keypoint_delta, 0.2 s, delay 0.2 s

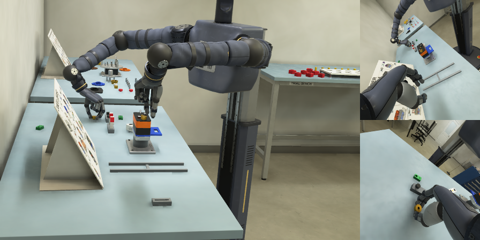R -346 621 2217, 0 100 0, 100 0 6, 15, tips 15 32 124, 24 62 125, 7 61 125, -10 41 57, -21 40 52. L -59 403 1537, 0 100 0, 30 0 -96, 26, tips 14 -26 124, 24 -67 125, 6 -67 125, -10 -40 66, -22 -39 60. Base. Camera 1490, 2 27 96, 100 -8 0

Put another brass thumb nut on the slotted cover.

R520444474514501498484501501t501511497i499494498m500495498r499501499l500501499 L500500500502500496499500504t500500500i500500500m500500500r500500500l500500500 B500500500
